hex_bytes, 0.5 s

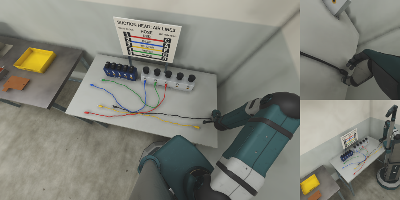R 501 890 240, 23 97 -9, 37 -1 93, 33, tips 15 23 125, 24 71 125, 6 71 125. Base. Head 53 66. Camera 923, 0 91 41, 100 0 0

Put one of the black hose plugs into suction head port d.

8497F78E77FC8197FAA71800800800800800800800800800800800800800800
